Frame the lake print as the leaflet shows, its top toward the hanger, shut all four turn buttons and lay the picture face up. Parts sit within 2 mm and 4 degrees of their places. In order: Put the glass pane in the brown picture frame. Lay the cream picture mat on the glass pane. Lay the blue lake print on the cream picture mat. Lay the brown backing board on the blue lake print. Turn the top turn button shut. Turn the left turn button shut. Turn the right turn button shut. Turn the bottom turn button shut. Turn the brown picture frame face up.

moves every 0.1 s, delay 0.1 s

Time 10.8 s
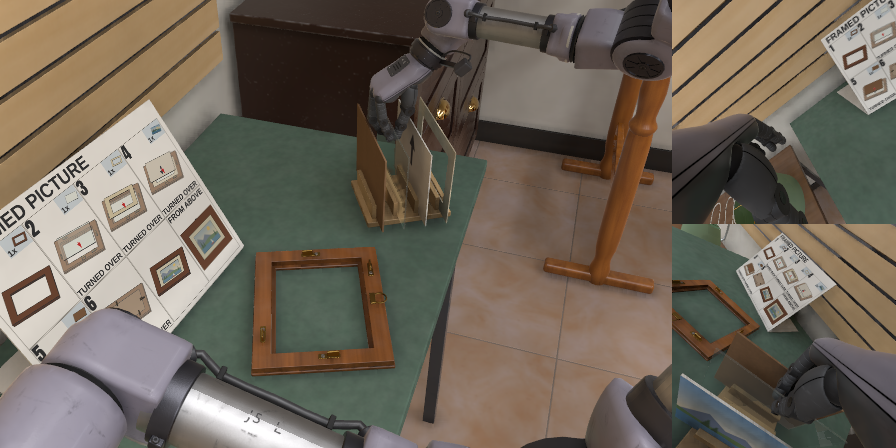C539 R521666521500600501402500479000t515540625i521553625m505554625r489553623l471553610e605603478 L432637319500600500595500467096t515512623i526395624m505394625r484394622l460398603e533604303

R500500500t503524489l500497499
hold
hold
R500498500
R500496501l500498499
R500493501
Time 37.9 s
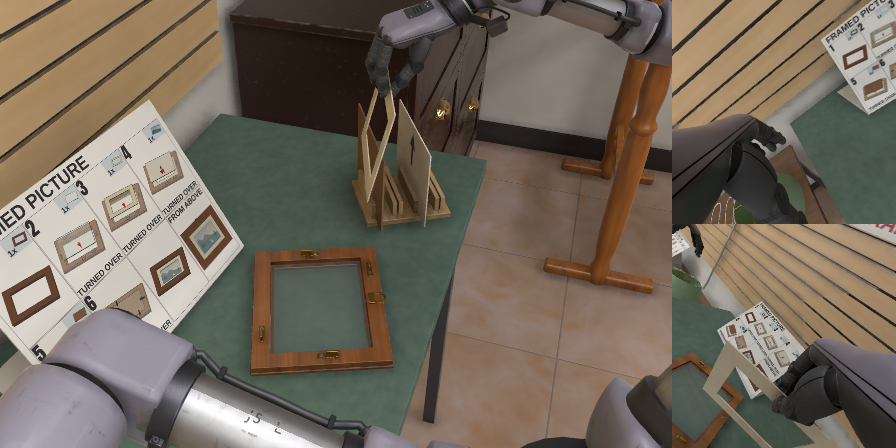C539 R515627487471596496406471483000t515541625i521555625m505553626r489551622l471551609e629603476 L432637319500600500595500467096t515512623i526395624m505394625r484394622l460398603e533604303

R484511476500501505500
R486516478499500505500
R486520480499500504500
R488522481499500504500
R489521482500500504500
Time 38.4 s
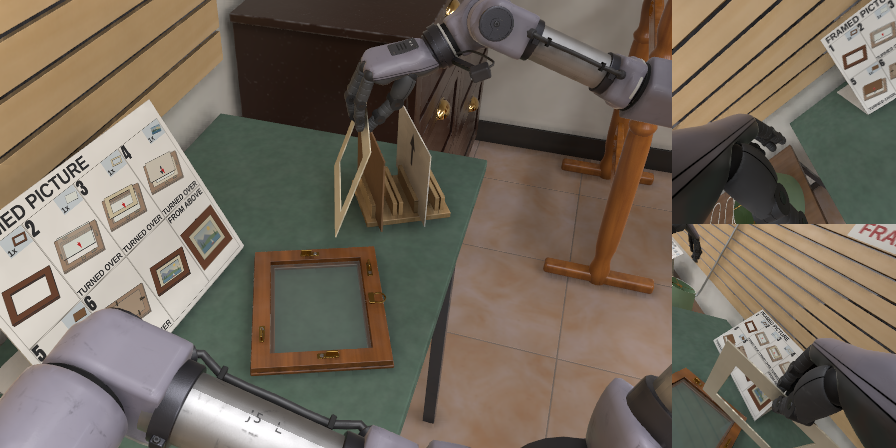C539 R507635475462593495409462484000t515541625i521555625m505553626r489551622l471551609e621615455 L432637319500600500595500467096t515512623i526395624m505394625r484394622l460398603e533604303

R489523482500501504500
R488523482499501504500
R489523481499500504500
R489523480500500504500
R490523480500500504500
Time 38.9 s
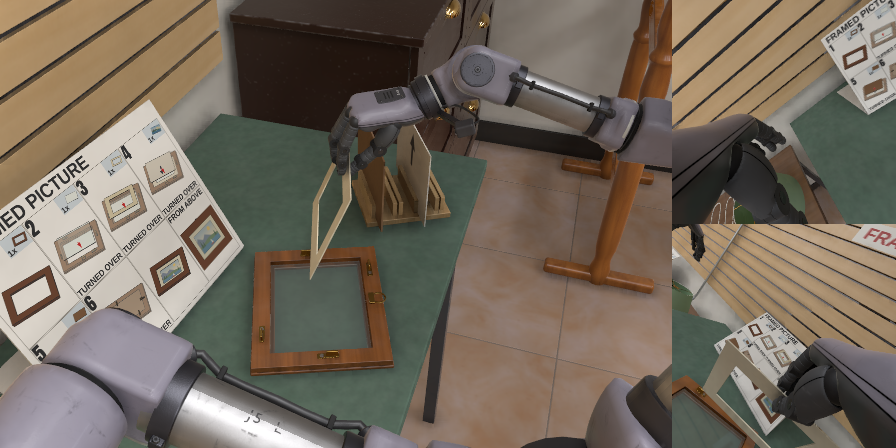C539 R500647464455589495412455485000t515541625i521555625m505553626r489551622l471551609e616619439 L432637319500600500595500467096t515512623i526395624m505394625r484394622l460398603e533604303

R489523481499501505500t501512496m500497498r500498499
R489523481499501504500
R489523480500500504500
R490520483500500504500
R491516487500500503500
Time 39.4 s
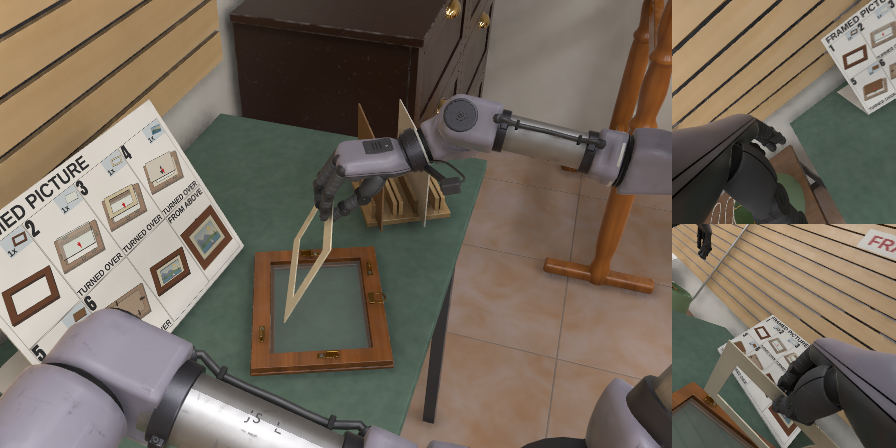C539 R494660453448585494416448486000t515542625i521555626m505553625r489550622l471551609e611620428 L432637319500600500595500467096t515512623i526395624m505394625r484394622l460398603e533604303

R493511491500500502500
R495508494
R498504497
hold
hold
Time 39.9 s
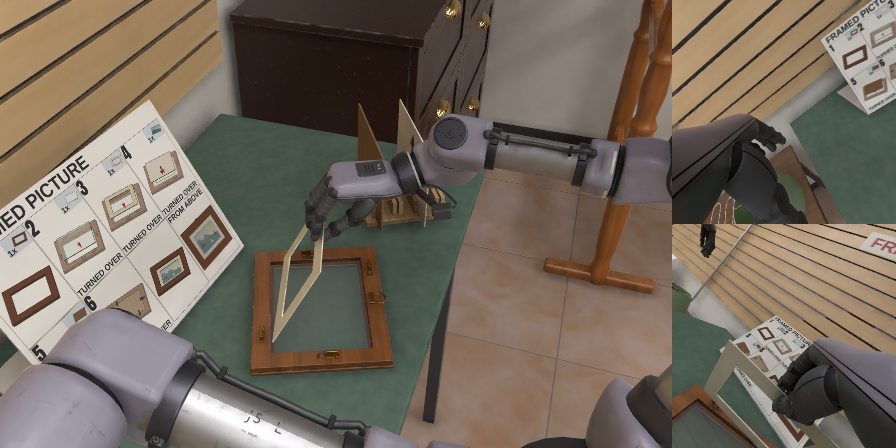C539 R491665450446584494417446486000t515542625i521555626m505553625r489550622l471551609e608620425 L432637319500600500595500467096t515512623i526395624m505394625r484394622l460398603e533604303

hold
R500501501500500501500
R500502502500499501500
R500503502500498501500
R499503502501497501500
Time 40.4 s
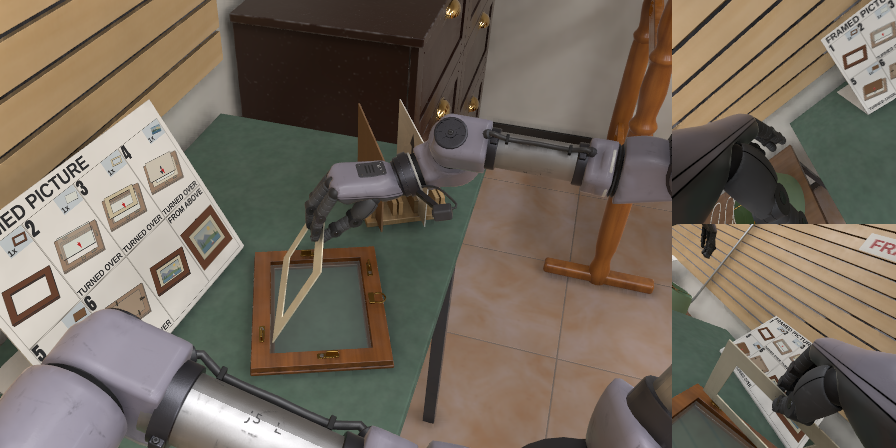C539 R491665450445583494418445485000t515542625i521555626m505553625r489550622l471551609e609620426 L432637319500600500595500467096t515512623i526395624m505394625r484394622l460398603e533604303

R499505501501496502500
R498506501501496502500
R498506502501496502500
R499505502501497502500
R501505502
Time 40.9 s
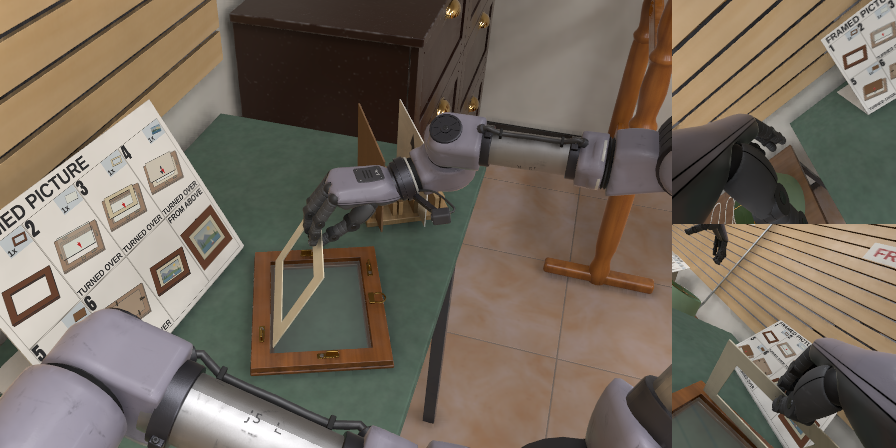C539 R490668451443582492421443479000t515542625i521555626m505553625r489550622l471551609e607619431 L432637319500600500595500467096t515512623i526395624m505394625r484394622l460398603e533604303

R501504501500499501500
R500503499
R500502499
hold
R500501500
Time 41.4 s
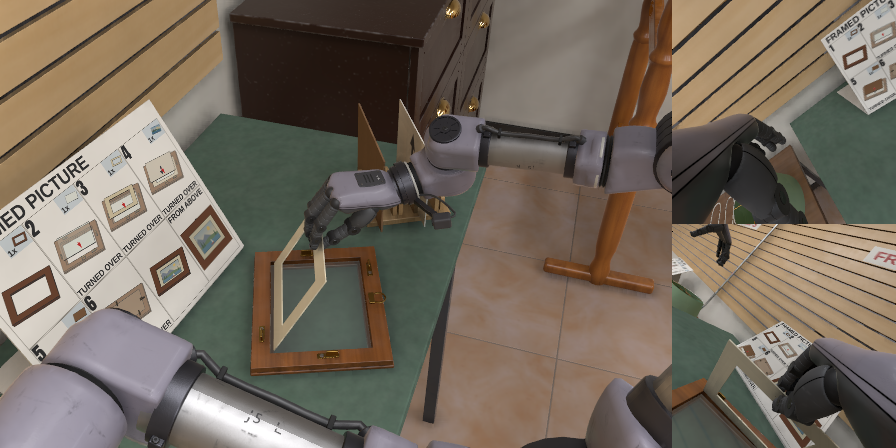C539 R490670451442581491422442478000t515542625i521555626m505553625r489550622l471551609e607619433 L432637319500600500595500467096t515512623i526395624m505394625r484394622l460398603e533604303

hold
hold
R500500501500500501500
R499500502
R499500502501500501500
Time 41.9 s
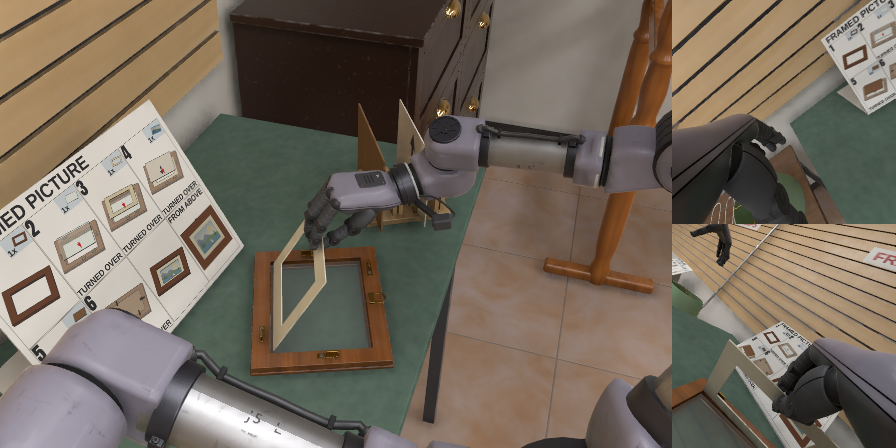C539 R490670451441581491422441478000t515542625i521555626m505553625r489550622l471551609e607619433 L432637319500600500595500467096t515512623i526395624m505394625r484394622l460398603e533604303

R499501502
R501502500
R501502499501501501500
R501503498
R501504498502500501500
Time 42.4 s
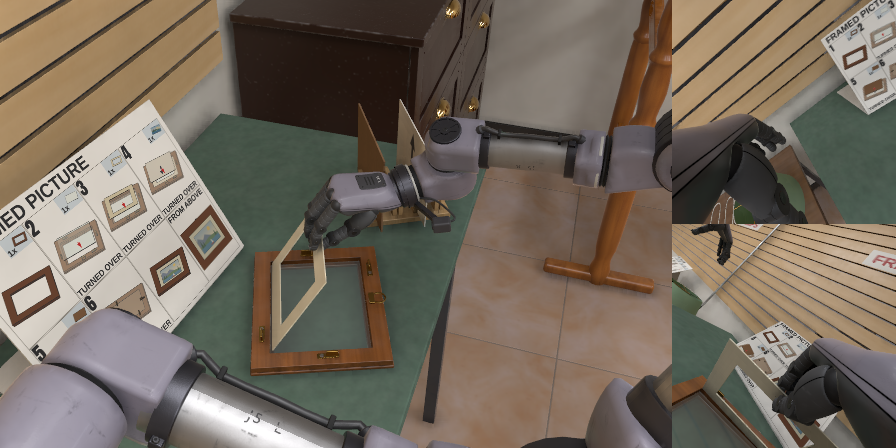C539 R490671451440580493423440477000t515542625i521555626m505553625r489550622l471551609e607619434 L432637319500600500595500467096t515512623i526395624m505394625r484394622l460398603e533604303

R501503499502500502500
R501503498
hold
hold
hold
R501502500501500500500
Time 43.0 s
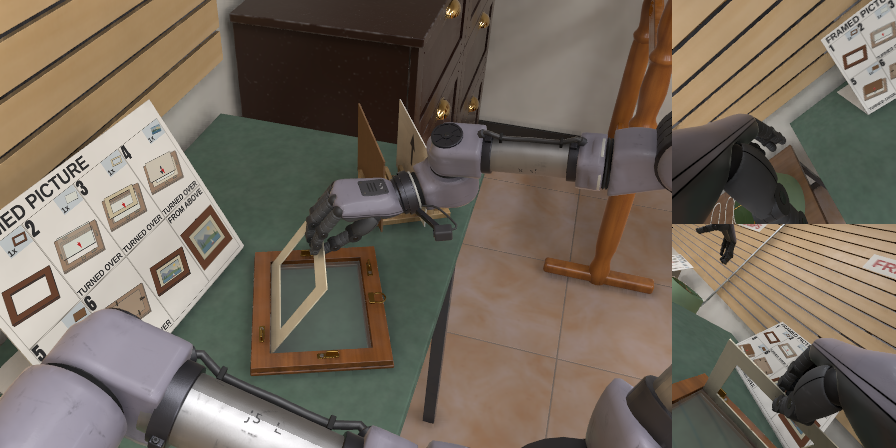C539 R490672451439579494424439476000t515542625i521555626m505553625r489550622l471551609e608619433 L432637319500600500595500467096t515512623i526395624m505394625r484394622l460398603e533604303

R502503500502500500500
R503504499
R503504499501501500500t500509497i500496499m500497499
R501502499t500503499i500499500m500499500r500499500
Rt500499500i500500499m500501500r500501500
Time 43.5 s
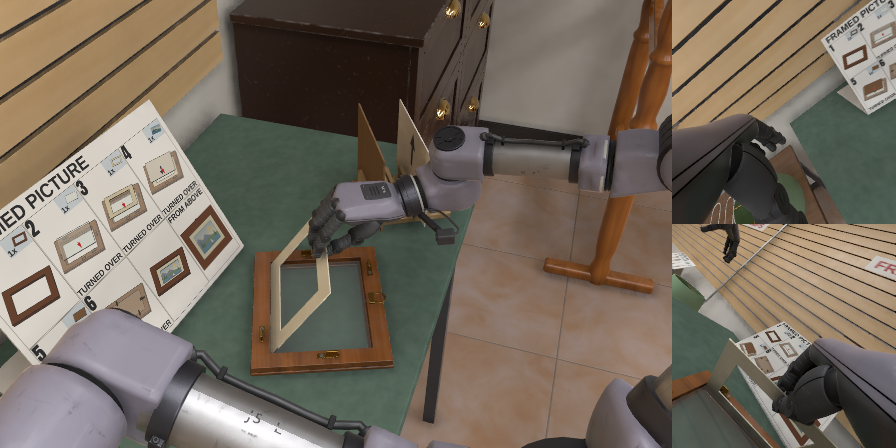C539 R492674450439579496424440475000t515542624i521556626m505553625r489550622l471551609e609619433 L432637319500600500595500467096t515512623i526395624m505394625r484394622l460398603e533604303

R499500499500500499500i500501500l500501500
R500501499t500501500i500499500m500500499r500500499l500501500
R501501499499501499500t500501500i500499500r500501500
R502501499499501498500t500499500i500501500m500501500r500502500l500502500
R502502499t500495499i501506499m500505500r500505500l499505500
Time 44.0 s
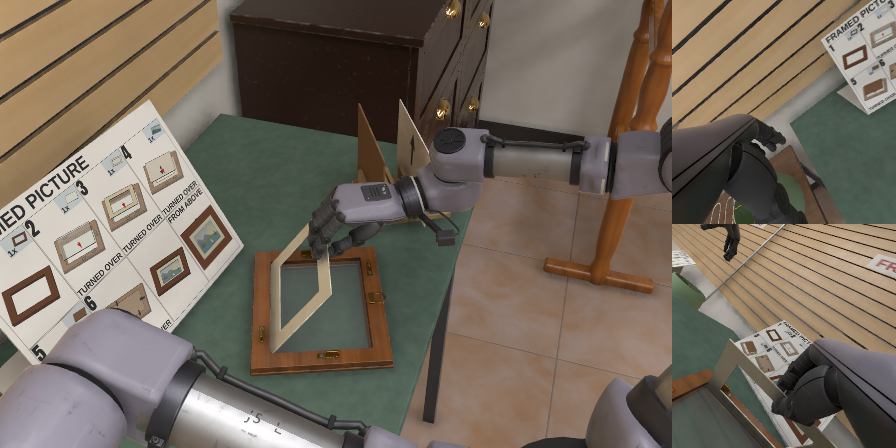C539 R492674450440580497423441476000t515540625i521556626m505554625r489551621l471551609e609619432 L432637319500600500595500467096t515512623i526395624m505394625r484394622l460398603e533604303

R502503500500501498500t500498499i500502499m500501500r500502500l499503500
R503504500500501498500t500496500i500503500m500503500r500505500l499504500
R503504500499501498500m500503500r500505500l499506500
R503505500499501497500t500494500i500505500m500506500r499508500
R503506500499501497500t500498500i500501500m500502500r500503500
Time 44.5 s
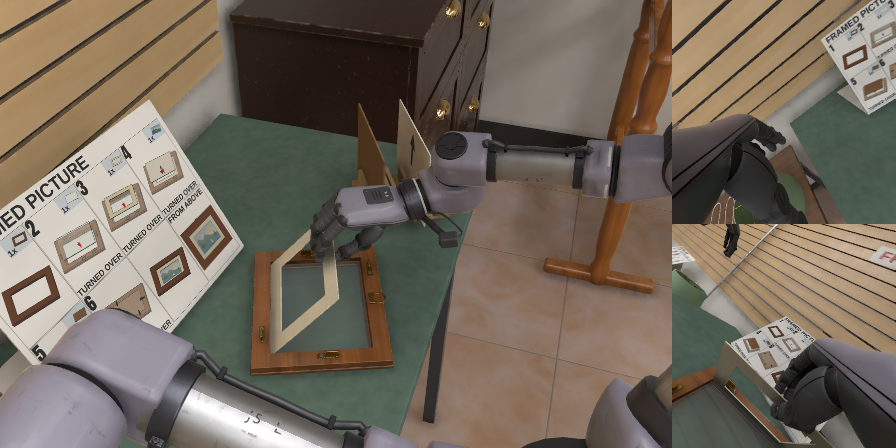C539 R493676450443582497421443478009t515535625i522561625m505558625r488557621l470558609e609620430 L432637319500600500595500467096t515512623i526395624m505394625r484394622l460398603e533604303

R504506500499501497500t500496500i500503500m500504500r500504500l499505500
R504506501499501497500t500498500m500502500l499503500
R503506500499502497500t500495500i500505500m500505500r500505500l499506500
R503507500t500493500i501507500m500507500r499507500l499507500
R504508499499501498500t500490500i501510500m500510500r499510500l498509500
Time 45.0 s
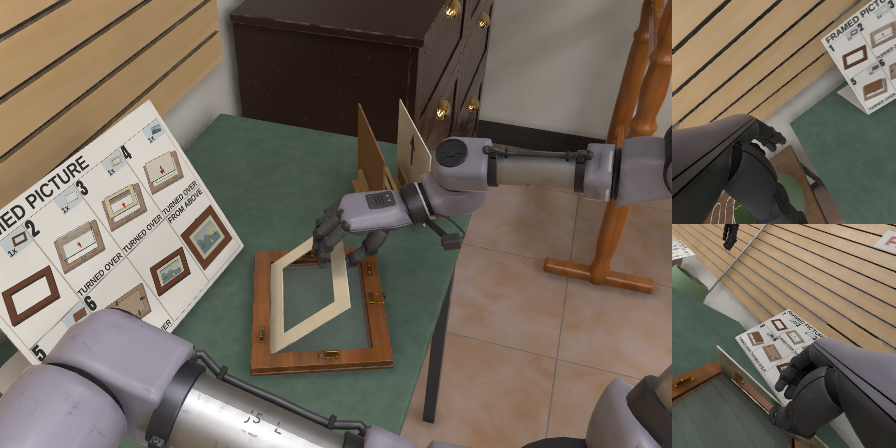C539 R496679450447585496417448481020t515530625i522565625m505564625r488564621l468565609e609620429 L432637319500600500595500467096t515512623i526395624m505394625r484394622l460398603e533604303

R505508500499501497500t500492500m500508500r499508500l498508500
R505509500499501497500i500503500
R505509501499501497500l500502500
R505509501499502497500
R504510500499502497500
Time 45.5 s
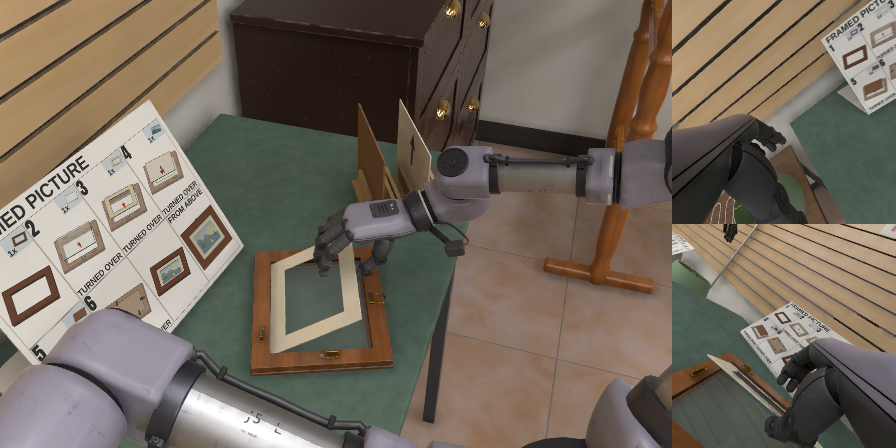C539 R498684450452587496414452484040t515520625i523574625m505574625r487574621l466575609e609620429 L432637319500600500595500467096t515512623i526395624m505394625r484394622l460398603e533604303

R504510500499501497500
R504509502500501497500
R503509502500501497500
R502510500499501497500
R501508500499501498500
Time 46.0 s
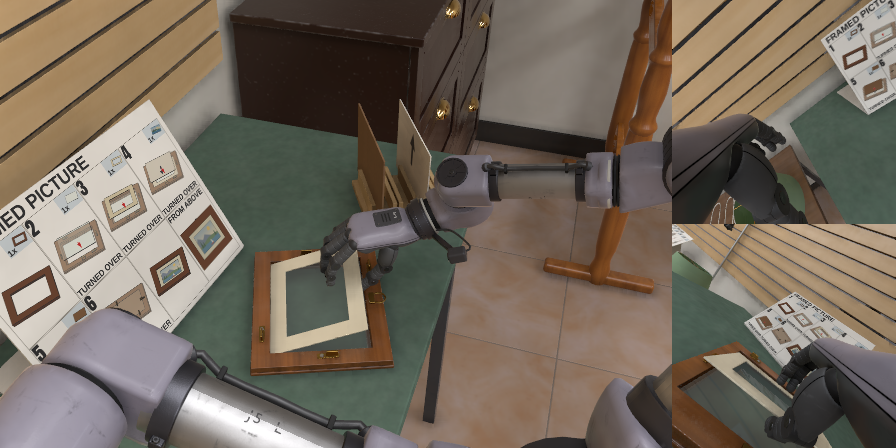C539 R501690451457590496411456486040t515519625i523574625m505574625r487574621l466575609e608620429 L432637319500600500595500467096t515512623i526395624m505394625r484394622l460398603e533604303

R502507500499501498500
R502506500
R501505500500500499500
hold
hold
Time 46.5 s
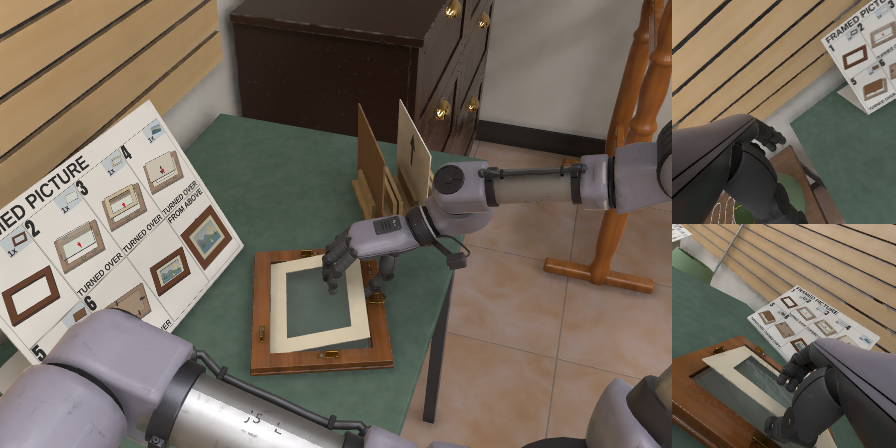C539 R502694451459591495410459488040t515519625i523574625m505574625r487574621l466575609e607619429 L432637319500600500595500467096t515512623i526395624m505394625r484394622l460398603e533604303

hold
R500499500
R500498500
R502498501
R503499501
R505499500
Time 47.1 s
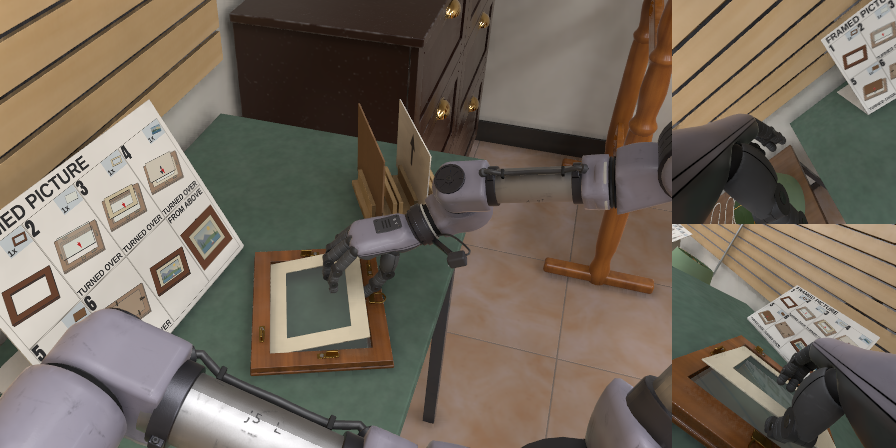C539 R502693451459591495410459488040t515519625i523574625m505574625r487574621l466575609e607619429 L432637319500600500595500467096t515512623i526395624m505394625r484394622l460398603e533604303

R505499500
R504499500
R503499501
R503500500
hold
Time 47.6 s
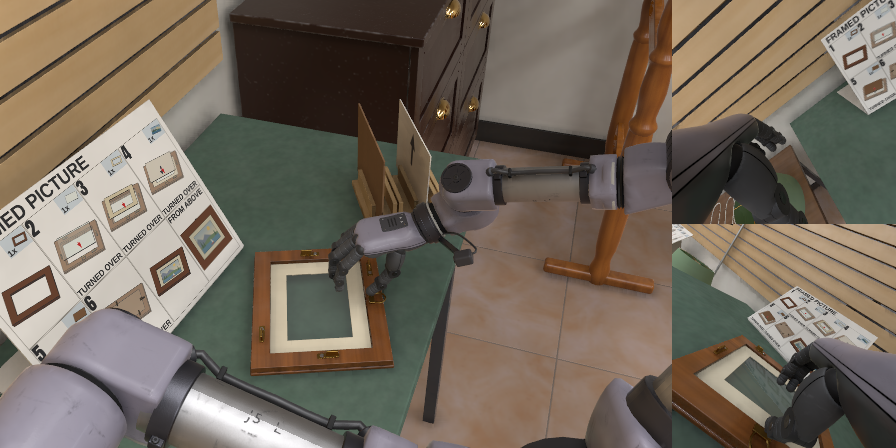C539 R504692451459591495410459488040t515519625i523574625m505574625r487574621l466575609e610620429 L432637319500600500595500467096t515512623i526395624m505394625r484394622l460398603e533604303

R501500500
hold
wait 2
R500495503500500499500t500504500i500496500m500497500r500497500l501497500
R501489505500500498500t500508500i499493500m500494500r501494500l501493500
R502483508500500497500t500506500i500495500m500491500r501491500l502491500
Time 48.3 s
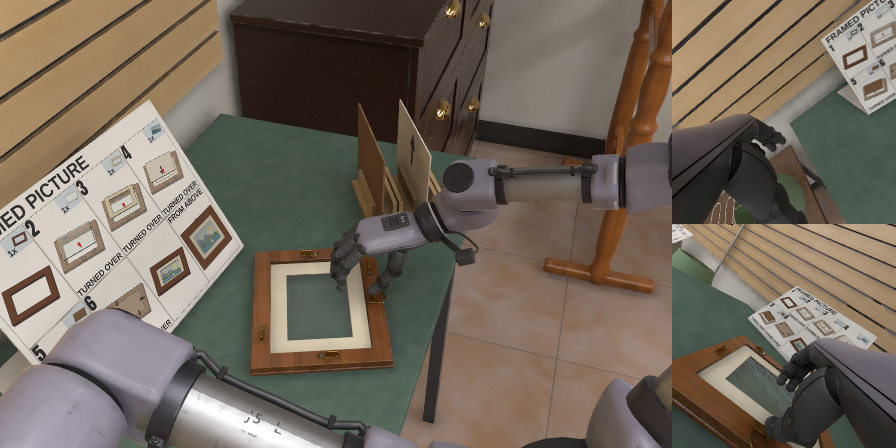C539 R505692451460592495409460488038t515520625i523573625m505574625r487574621l466575609e611620429 L432637319500600500595500467096t515512623i526395624m505394625r484394622l460398603e533604303

R503478510501500496500t500505500i499495500m500496500r500496500l501495500
R503472512501499494500t500504500i500495500m500495500r500495500l501496500
R503469513501499493500t500502499i500498499m500499500
R503467516501499493500t500507498i500497499m500498500
R503468516501499493500t500502500i500499500m500499500
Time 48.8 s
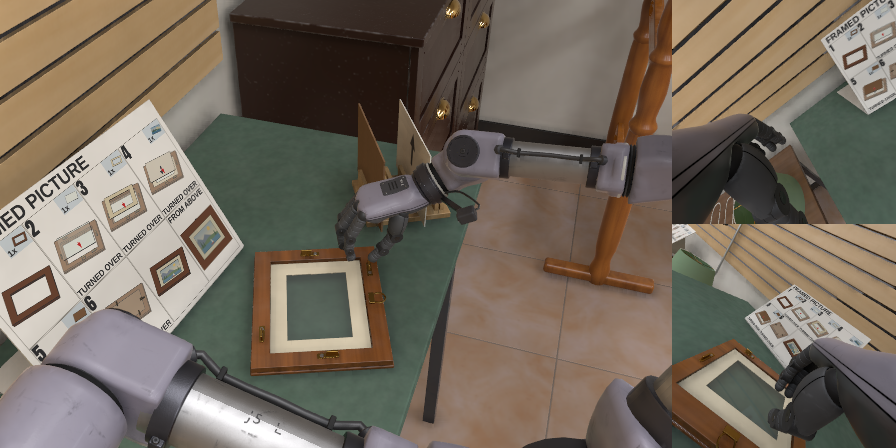C539 R507678457469595496406468487021t515529624i522565625m505565625r488564621l468565609e614620429 L432637319500600500595500467096t515512623i526395624m505394625r484394622l460398603e533604303

R504468517501499493500t500502500i500499500
R506468517501499494500t500505499i500497500m500498500
R507472520501499494500t500499500i500501500m500501500
R508477523501499494500t500502500i500499500m500499500
R510482526501499494500t500496501i500501500m500500501
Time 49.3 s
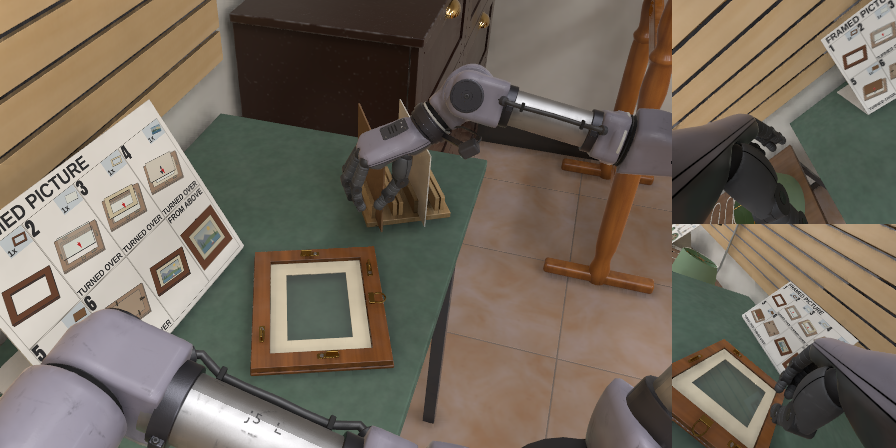C539 R510661467481598498403481484014t515534623i522562625m505563625r488564621l468565609e614619438 L432637319500600500595500467096t515512623i526395624m505394625r484394622l460398603e533604303

R512488529500499494500m500499500
R512492534500499495500
R511494536501499496500
R512495536501499496500
R513496535500499495500
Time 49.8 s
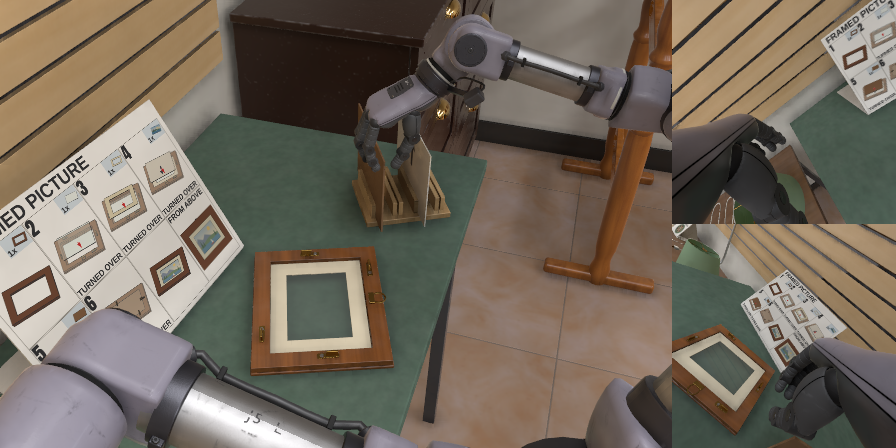C539 R516655484491600499402491482018t515530624i522563625m505563625r488564621l468565609e617615457 L432637319500600500595500467096t515512623i526395624m505394625r484394622l460398603e533604303

R513495536500499495500
R512495536501500496500
R512498534501500497500
R512502533
R513506534500500499500
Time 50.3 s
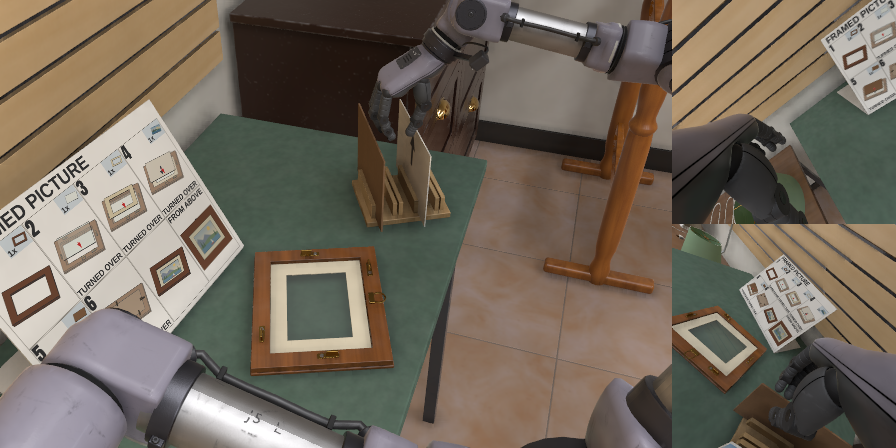C539 R523653504499600500402499481018t515530624i522563625m505563625r488564621l468565609e620606474 L432637319500600500595500467096t515512623i526395624m505394625r484394622l460398603e533604303

R514508533
R511507529
R508506525
R505504518
R503502512
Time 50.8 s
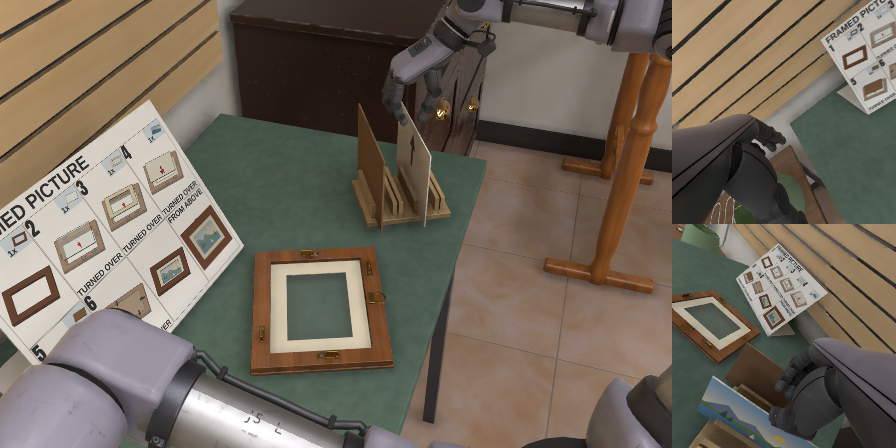C539 R530656521500600499402499481018t515530624i522563625m505563625r488564621l468565609e620599483 L432637319500600500595500467096t515512623i526395624m505394625r484394622l460398603e533604303

R502501506
hold
hold
hold
R500502500
R500504499
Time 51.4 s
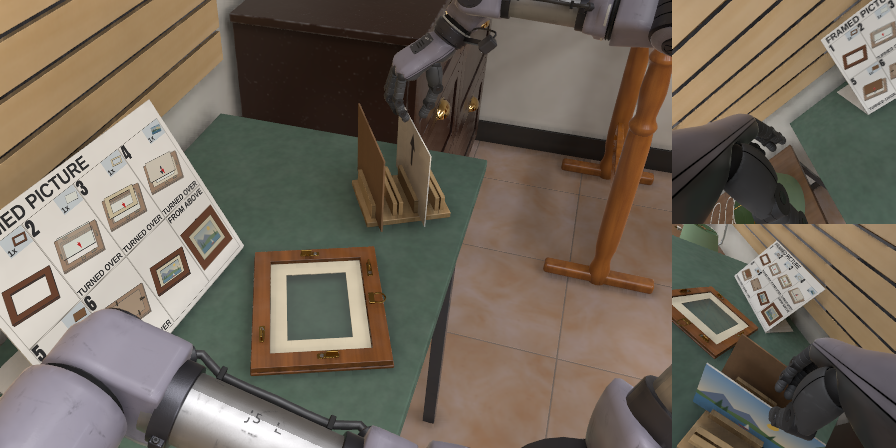C539 R530657524499600500402499481018t515530624i522563625m505563625r488564621l468565609e619598485 L432637319500600500595500467096t515512623i526395624m505394625r484394622l460398603e533604303

R500505499
R500505500
R499506500
R500506500
R500506500
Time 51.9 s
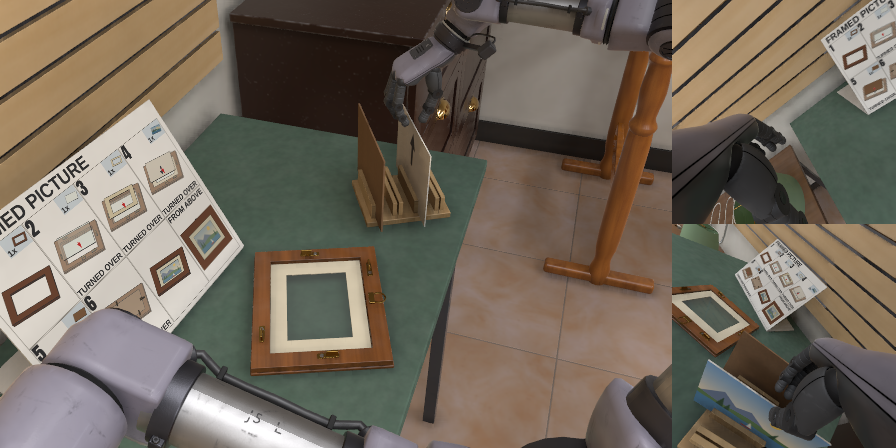C539 R530659524499600500402499481018t515530624i522563625m505563625r488564621l468565609e618599483 L432637319500600500595500467096t515512623i526395624m505394625r484394622l460398603e533604303

R500506500
R500506500
R500506499
R500505500
R500505500
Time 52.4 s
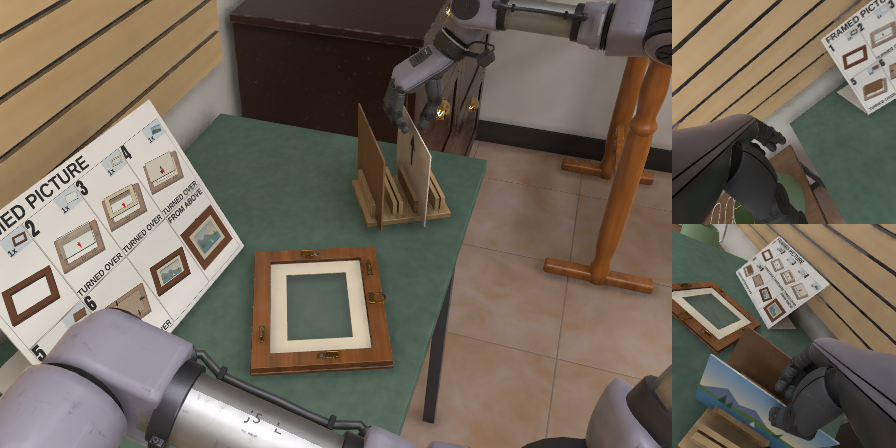C539 R530663524500600500402499481018t515530624i522563625m505563625r488564621l468565609e617600482 L432637319500600500595500467096t515512623i526395624m505394625r484394622l460398603e533604303

R501505500
R501505500
R501505500
hold
hold
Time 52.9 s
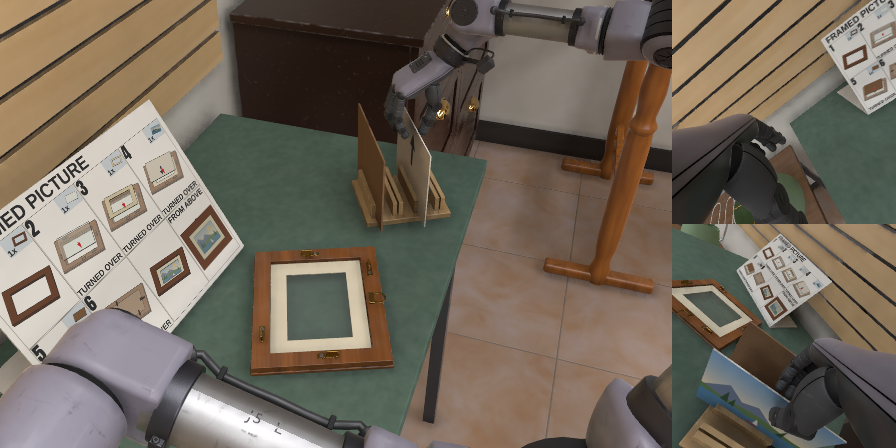C539 R531666524499600500402499481018t515530624i522563625m505563625r488564621l468565609e616601481 L432637319500600500595500467096t515512623i526395624m505394625r484394622l460398603e533604303

R500500500501499499500i500501500l500499500
Rt500504500i500497500m500496500r500496500l501496500
R500500500500500500500m500495500l501495500
Rt500504500i500497500m500495500r500495500l501495500
Rt500504500i500496500m500495500r500495500l501495500
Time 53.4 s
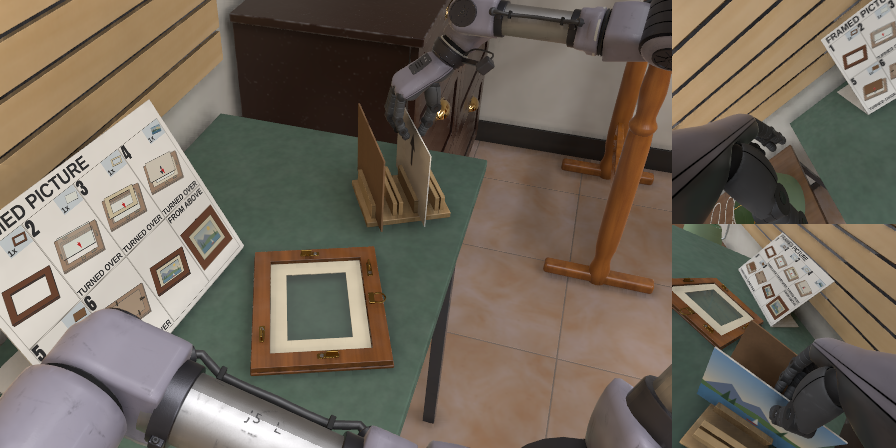C539 R531666524500600500402500480013t515533624i522561625m505560625r488561621l469561609e616601481 L432637319500600500595500467096t515512623i526395624m505394625r484394622l460398603e533604303

Rt500504500m500495500r500495500l501495500
Rt500504500i500496500m500495500r500495500l501495500
Rt500504500i500496500m500495500r500495500l501496500
Rt500504500i500496500
Rt500499500i500496500m500500499
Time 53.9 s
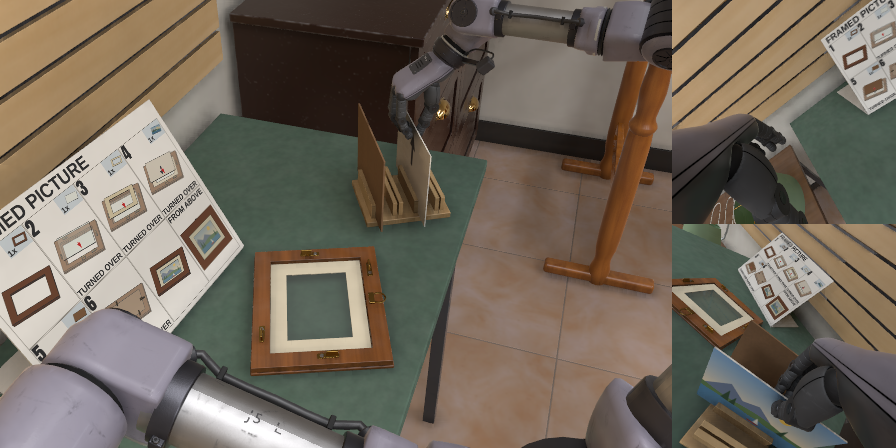C539 R531666524500600500402500481002t515538624i521556625m505553626r489553622l471554610e616601481 L432637319500600500595500467096t515512623i526395624m505394625r484394622l460398603e533604303

Rt500502499m500498499l500499500
Rt500507498i500499499m500497499l501496500
Rt501511497i500498499m500496499
Rt501512496i500497498r500498499
Rm500496498
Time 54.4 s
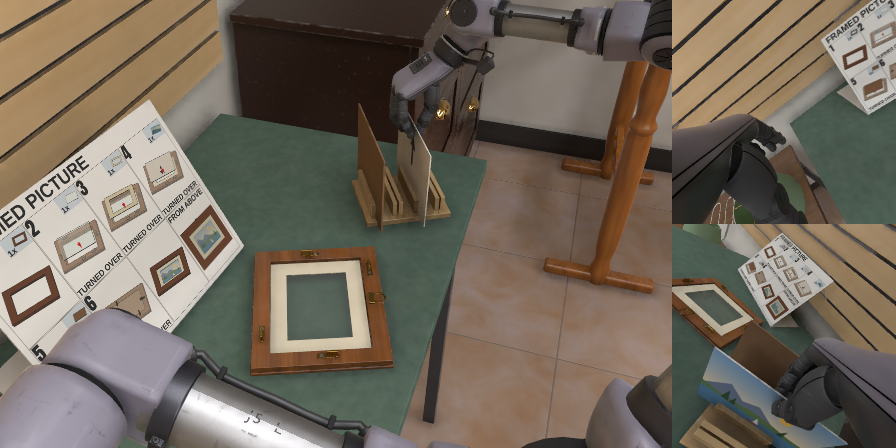C539 R531666524500600500402500481000t515539625i521553625m505552626r489552622l471551610e616601481 L432637319500600500595500467096t515512623i526395624m505394625r484394622l460398603e533604303

R499498500
R499497500
R499495500
R500492499
R501486500
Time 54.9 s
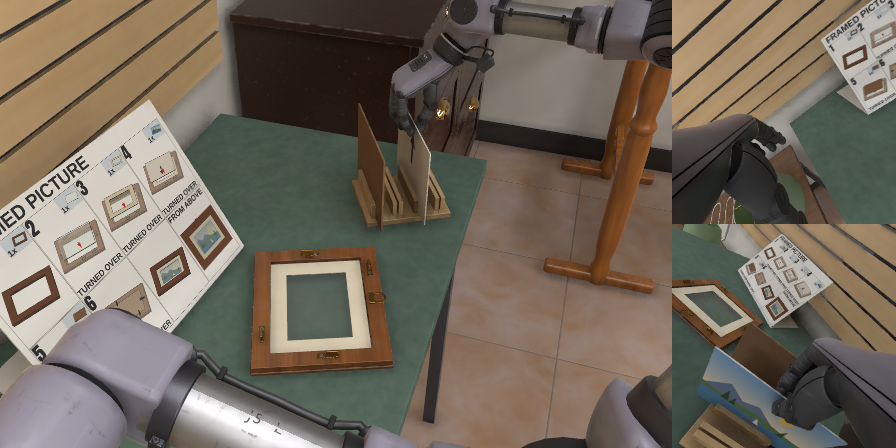C539 R531664523500600500402500480000t515539624i521552624m505552626r489552622l471551610e616601482 L432637319500600500595500467096t515512623i526395624m505394625r484394622l460398603e533604303

R501480501
R500474501
R500469500
R500468499
R500467499
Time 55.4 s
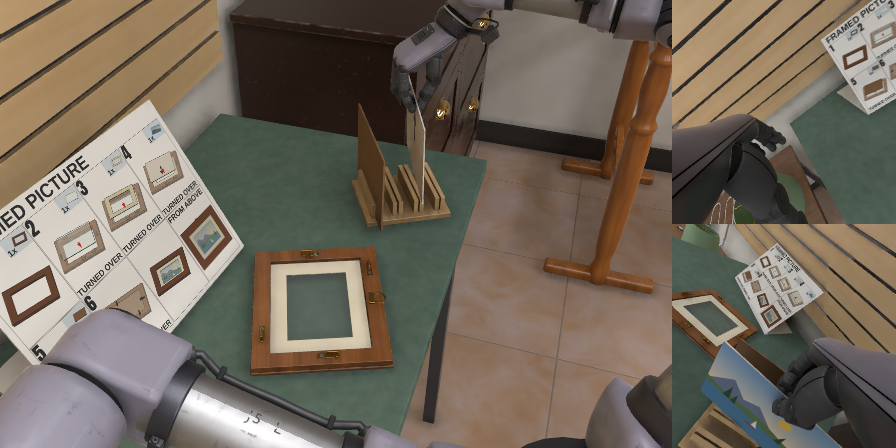C539 R531651523500600501402500481000t515540624i521554624m505552626r489551621l472549610e621597486 L432637319500600500595500467096t515512623i526395624m505394625r484394622l460398603e533604303

R501468500
R501467501
R500467500
R498468500
R498471498
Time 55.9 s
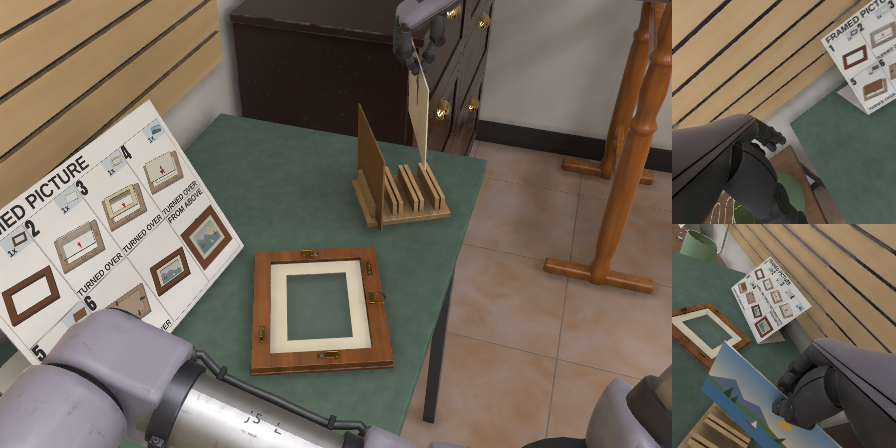C539 R531633523500600501402500481000t515540624i521554624m505552626r489550621l472549610e627587494 L432637319500600500595500467096t515512623i526395624m505394625r484394622l460398603e533604303

R498474495500500501500
R495482489499500503500
R491490483499500505500t501509497
R487498478499500506500
R485502475500500506500
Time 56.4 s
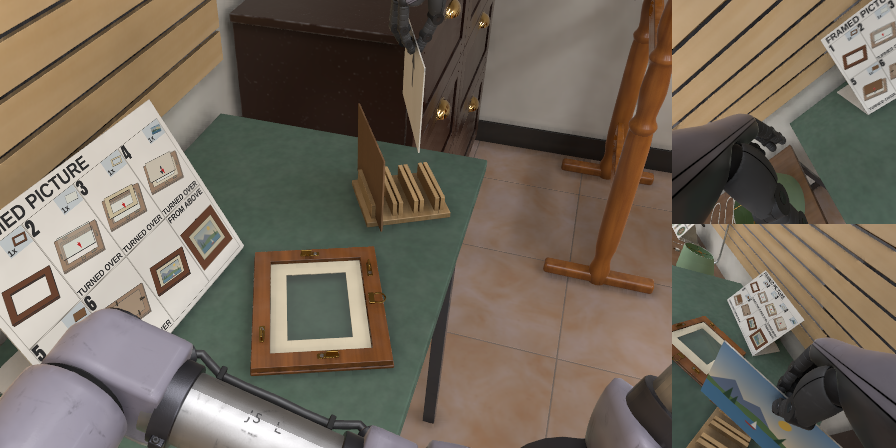C539 R528622517495600500402495481000t515540624i521554624m505552626r489550621l472549610e630581498 L432637319500600500595500467096t515512623i526395624m505394625r484394622l460398603e533604303

R484502473500500506500
R484501471499499507500
R485501471499499507500
R485503472499499507500
R485504472499500507500
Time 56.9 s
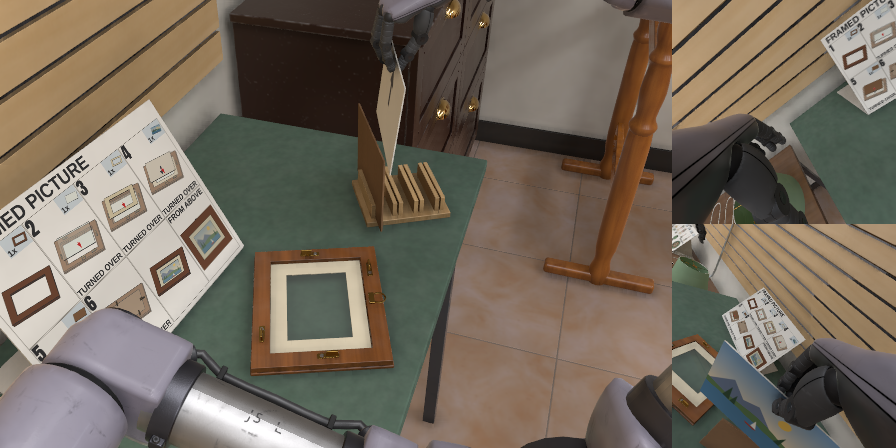C539 R519623502482598499404483480000t515540624i521554624m505552626r489550621l472549610e627593489 L432637319500600500595500467096t515512623i526395624m505394625r484394622l460398603e533604303

R485505472499500507500
R485506471500500507500
R486508471500500507500
R488513473499499506500
R489517477499499505500
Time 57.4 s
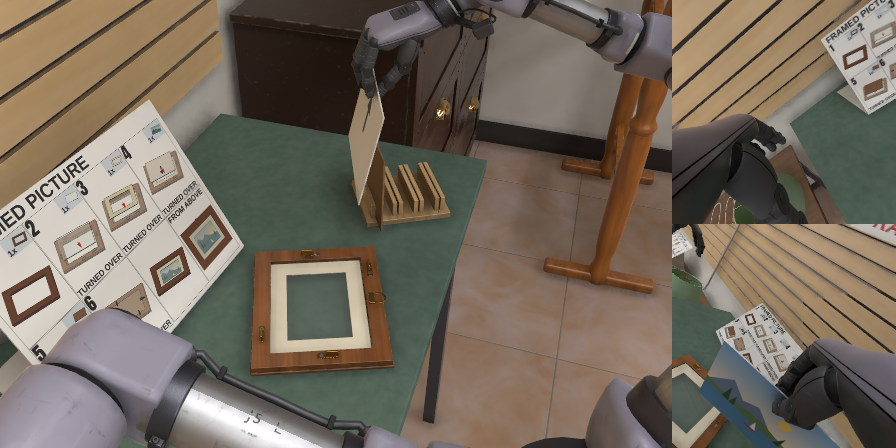C539 R510627486470595497407470480000t515540624i521554624m505552626r489550621l472549610e622607472 L432637319500600500595500467096t515512623i526395624m505394625r484394622l460398603e533604303

R488519479500500505500
R488520479500500505500
R490521480500500505500
R492522480500500505500
R492523481499500505500
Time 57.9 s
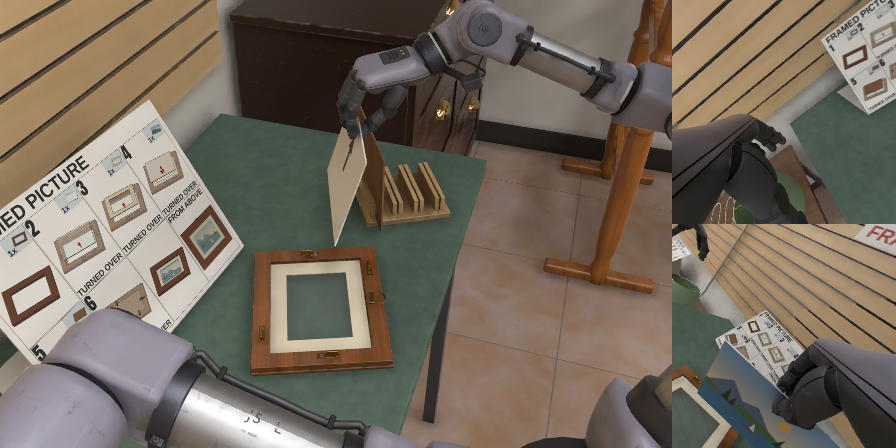C539 R504638475461592497410461480000t515540624i521554624m505551626r489550621l472549610e618616454 L432637319500600500595500467096t515512623i526395624m505394625r484394622l460398603e533604303

R490524481499500505500
R489522481500499505500
R489522480500499505500
R489521480499500505500
R489522479499500505500
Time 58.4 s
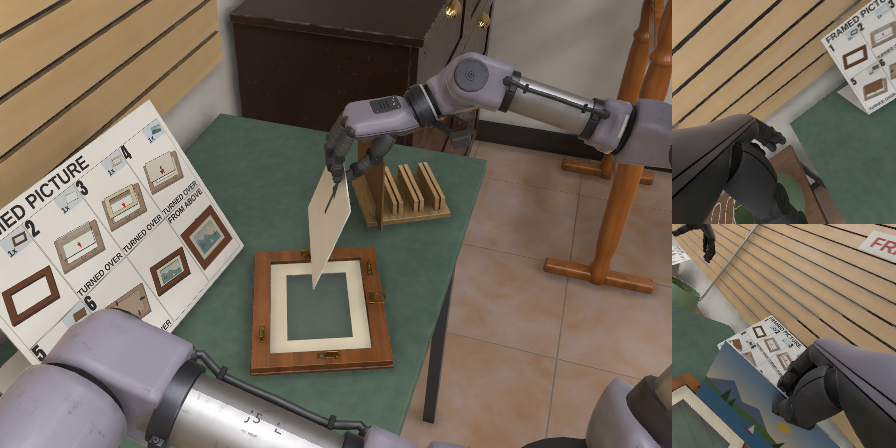C539 R498651464453588495414453479000t515540624i521554624m505551626r489550621l472549610e615619440 L432637319500600500595500467096t515512623i526395624m505394625r484394622l460398603e533604303

R489522479500500505500
R490522479500500505500
R493520482500500504500
R495517487500500503500
R495513490499500503500
